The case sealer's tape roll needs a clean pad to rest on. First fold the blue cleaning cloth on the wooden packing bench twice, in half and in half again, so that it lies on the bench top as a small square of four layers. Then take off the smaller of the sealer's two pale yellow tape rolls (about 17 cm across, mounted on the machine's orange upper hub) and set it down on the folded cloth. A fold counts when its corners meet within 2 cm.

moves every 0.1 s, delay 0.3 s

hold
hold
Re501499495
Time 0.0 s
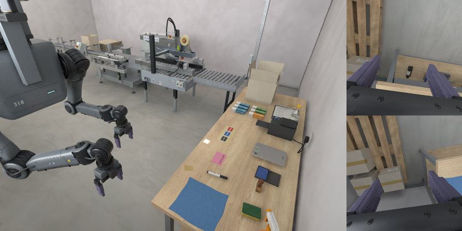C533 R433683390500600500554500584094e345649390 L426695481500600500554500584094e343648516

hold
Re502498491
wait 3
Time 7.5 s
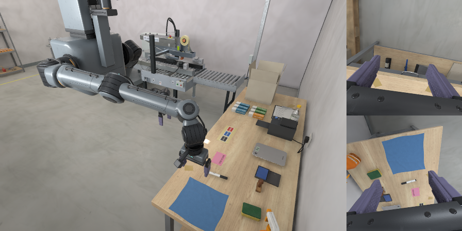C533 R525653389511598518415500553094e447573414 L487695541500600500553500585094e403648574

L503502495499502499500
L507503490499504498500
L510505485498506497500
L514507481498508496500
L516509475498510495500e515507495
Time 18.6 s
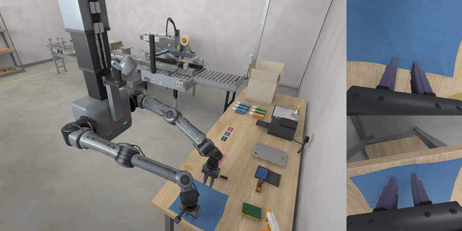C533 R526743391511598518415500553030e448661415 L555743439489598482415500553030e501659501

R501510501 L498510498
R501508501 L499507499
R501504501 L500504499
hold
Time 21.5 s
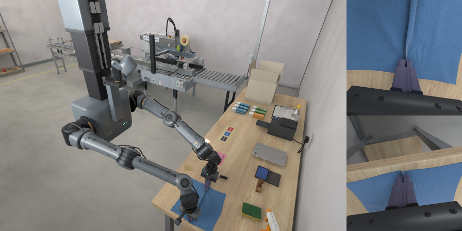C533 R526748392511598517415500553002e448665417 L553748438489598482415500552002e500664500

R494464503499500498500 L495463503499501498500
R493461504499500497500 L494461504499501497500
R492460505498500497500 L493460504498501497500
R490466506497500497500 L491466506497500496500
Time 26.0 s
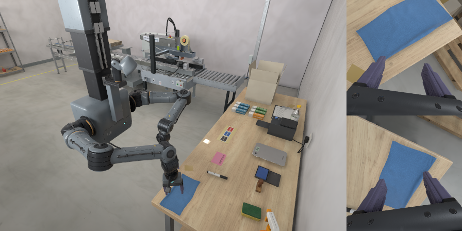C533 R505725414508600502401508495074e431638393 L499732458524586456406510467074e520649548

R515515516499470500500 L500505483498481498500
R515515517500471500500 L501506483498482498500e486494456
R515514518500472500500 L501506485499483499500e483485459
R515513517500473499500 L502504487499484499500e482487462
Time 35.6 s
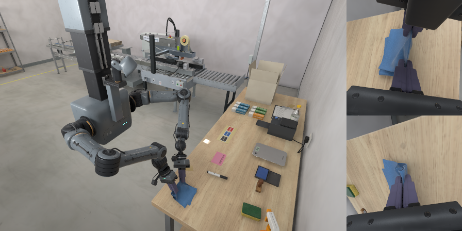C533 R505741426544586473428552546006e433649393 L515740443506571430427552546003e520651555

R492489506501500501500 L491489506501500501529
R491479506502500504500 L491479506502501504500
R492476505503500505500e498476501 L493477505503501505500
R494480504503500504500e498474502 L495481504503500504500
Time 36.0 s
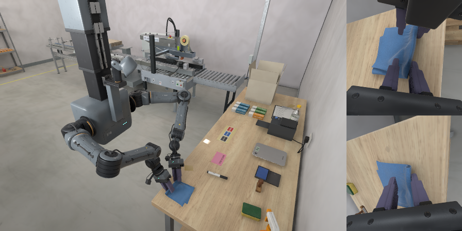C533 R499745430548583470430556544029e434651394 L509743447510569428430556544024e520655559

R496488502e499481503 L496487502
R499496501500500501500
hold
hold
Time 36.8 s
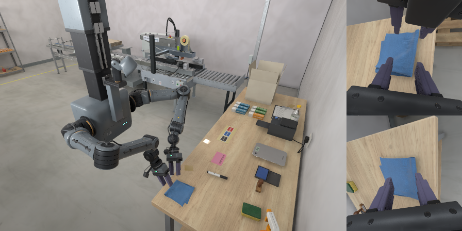C533 R495734433542587473427550546045e433640394 L505733449505572431427550547045e520648563

hold
hold
hold
R504501497502500502486 L504502498501500502486
R509503494504499504473 L508503496503500505472
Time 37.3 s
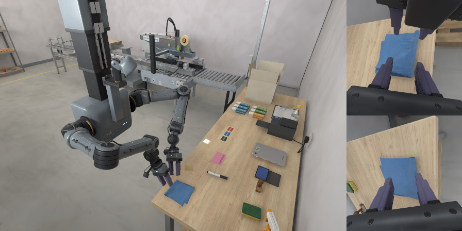C533 R495734433542587473427550546045e433640394 L505733449505572431427550547045e520648562

R517505489507499506500 L513504492505500508500
R522506486509499508462 L518506489507500510462
R526507484511499510500 L520507488508500511500
R527507483511499510472 L521507488508500512473
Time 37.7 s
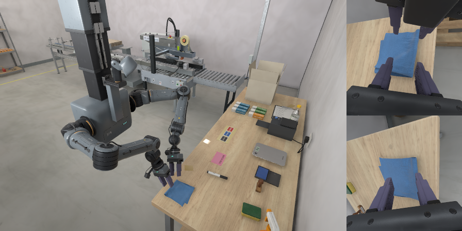C533 R496735432540588475426547547045e432641393 L506734449503573432426548547045e520648561

R527507484511499510500 L521508488508500512500
R526509485510499510500 L520508488507500512500
R524510487508500508500 L518508489506500510500
R521511489507500507500 L515509491506500508500
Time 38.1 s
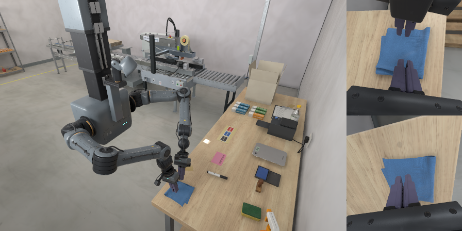C533 R508738425526596491419527552000e432645392 L515737443489580441419527552000e520648552

R519512491505500507500 L513509492505500507500
R517511492504500506500 L511508492504500506500
R514508495503500504500 L509506495503500504500
R509505496501501502500 L506504497502500503500
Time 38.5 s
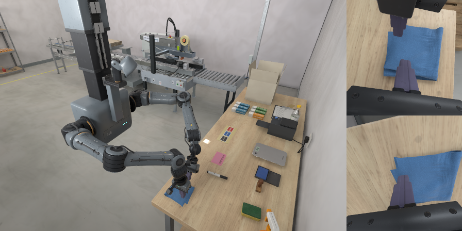C533 R518742419513599504416508553000e440651402 L523740439476583449416509554000e519650541

R504502498500501501500
L500501499
R500500499500500500500
hold
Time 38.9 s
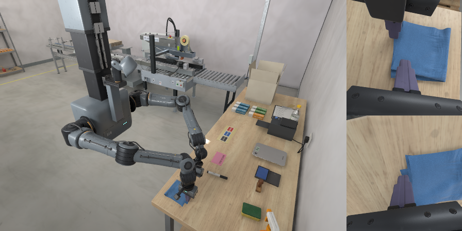C533 R524746417506599509416500554000e448656415 L527743436469583453416500554000e518653533

hold
hold
R501504500
R502506499
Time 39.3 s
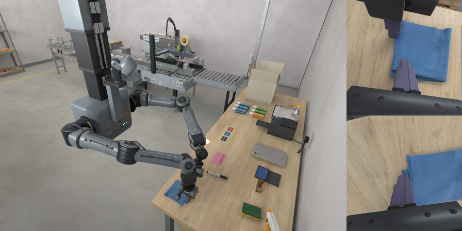C533 R524746417505599509416500554000e449657417 L527743436469583453416499554000e518653533

hold
hold
R500501500
R500502500
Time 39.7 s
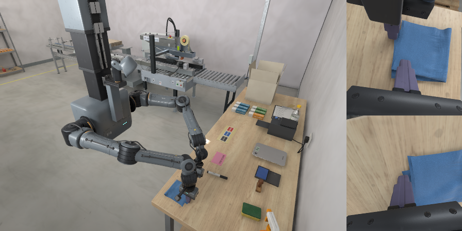C533 R525748417505599509416500554000e449658418 L527743436469583453416500554000e518653533

R500502500
R501502500
hold
R500501501
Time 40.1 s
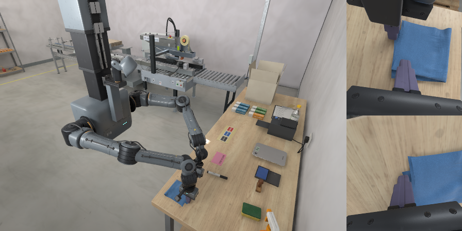C533 R525748416505599509416500554000e449658418 L527743436469583453416500554000e518653533

hold
hold
hold
R500501500 L500503500
R500502500 L500507500
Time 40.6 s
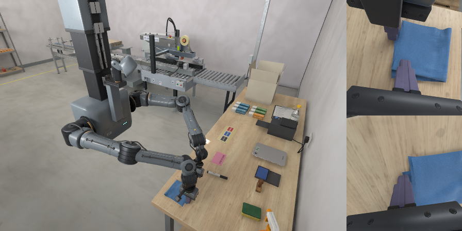C533 R525749417505599509416500554000e450659419 L527743436469583453416500554000e518653533

R500502500 L499508499
R500502500
hold
R500502501
hold
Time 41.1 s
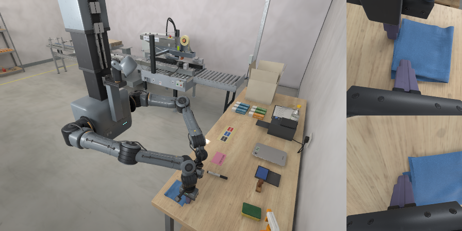C533 R525749417505599509416500554000e450659419 L527746436469583453416499554000e517655532

hold
R500503501 L500501501
hold
hold
L500501500
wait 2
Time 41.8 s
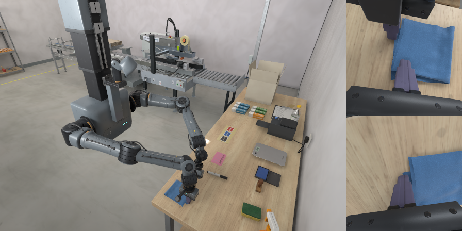C533 R525750417505599509416500554000e450659419 L527746436469583453416500554000e517655532

L500501501
hold
L500501502
L500501503
L501501504
R500502500 L502500506
L502500507
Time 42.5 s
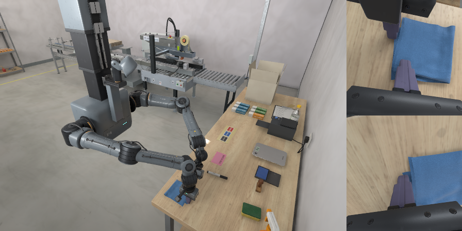C533 R525750417505599509416500554000e450659419 L527746436469583453416500554000e517655532

R500503501 L502501508
L503501508
L503502508
L502503507
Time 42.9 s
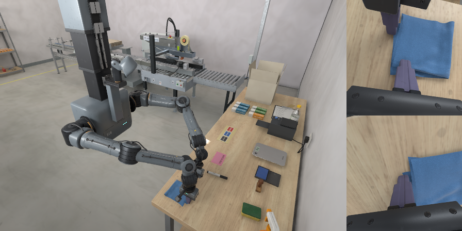C533 R525750417505599509416500554000e450659419 L528747439469583453416500554000e518655534

L501503505
L500502504
L500501502
hold
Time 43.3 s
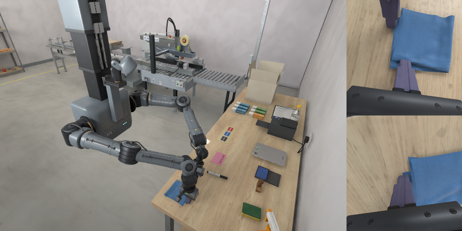C533 R525750417505599509416500554000e450659419 L529747442469583453416500554000e519655537

hold
hold
L500495500
L500491499
L498491494
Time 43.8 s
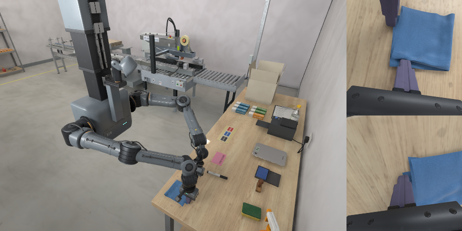C533 R525750417505599509416500554000e450659419 L529748442469583453416500554000e519655537

L495494489
R499502500 L494498485
L494501485
R500503500 L496505490
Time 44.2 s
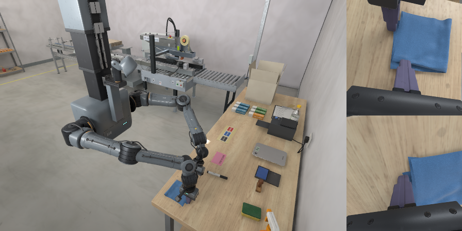C533 R525750417505599509416500554000e450659419 L529745440469583453416500554000e519654537

L498508497
L499508501
L500506501
L500504500
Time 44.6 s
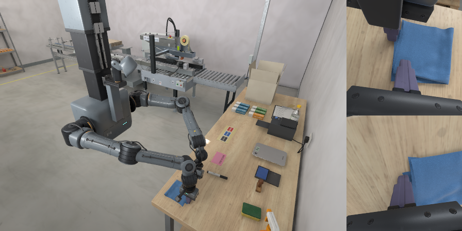C533 R525750417505599509416500554000e450660419 L527746435469583453416499554000e517655532

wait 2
L500502502
L501503504
L502503506
L502503508
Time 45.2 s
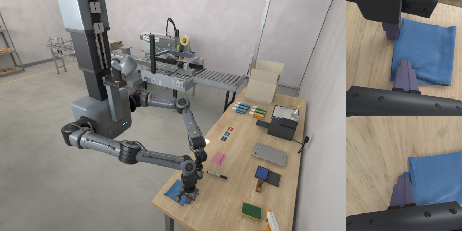C533 R525750417505599509416500554000e450660419 L527747435469583453416500554000e517656531

L502503509
L502503510
L502503510
L502503510
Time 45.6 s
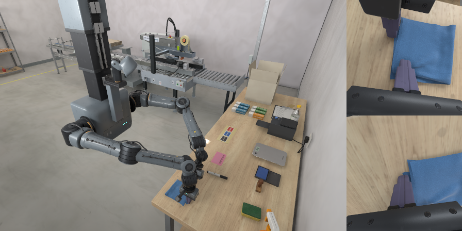C533 R525750417505599509416500554000e450660419 L528747436469582452416500554000e518656533

L502503508
L501502507
hold
L500502503
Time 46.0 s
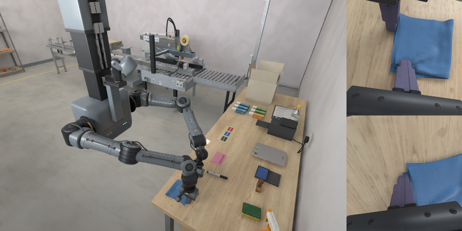C533 R525750417505599509416500554000e450660419 L528748440469582452416500554000e518656536

hold
hold
R498503500
R496503501
R495503501
